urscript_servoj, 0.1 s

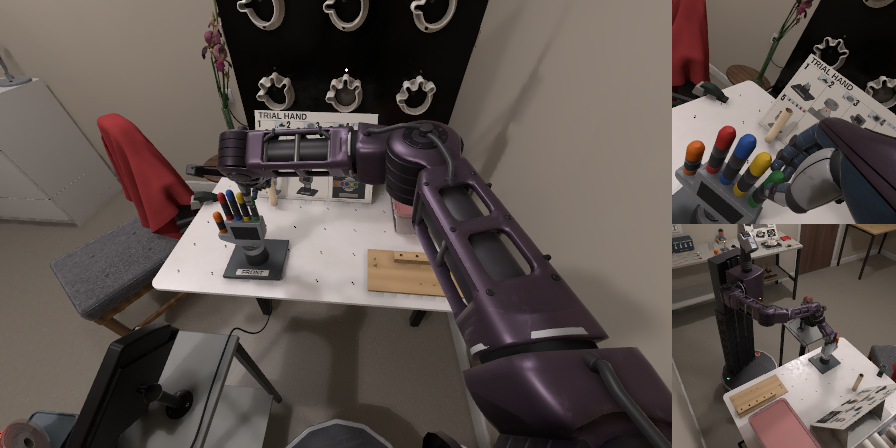R joints 97 11 -99 80 60 -70 92, 607 65 241, 6 18 -98, 98 -19 3, 9, tips 13 28 105, 19 51 105, 5 49 105, -9 35 48, -18 35 44. Torso joints 670. Base. Head -14 46. Camera 129 -20 613, 68 -16 -72, -24 -97 0
servoj([1.6941, 0.1859, -1.7260, 1.4034, 1.0388, -1.2246, 1.6127])
rq_move(226)
set_thumb([0.013, 0.028, 0.105])
set_index([0.019, 0.051, 0.105])
set_middle([0.005, 0.049, 0.105])
set_ring([-0.009, 0.035, 0.048])
set_little([-0.018, 0.035, 0.044])
set_torso([0.670])
set_base([0.000, 0.000, 0.0000])
set_head([-0.2387, 0.8002])

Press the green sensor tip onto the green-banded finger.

servoj([1.6858, 0.1827, -1.7293, 1.3983, 1.0327, -1.2203, 1.6147])
rq_move(255)
set_thumb([0.014, 0.052, 0.095])
set_index([0.018, 0.040, 0.101])
set_middle([0.004, 0.037, 0.098])
set_ring([-0.009, 0.036, 0.048])
set_base([0.000, 0.000, -0.0001])
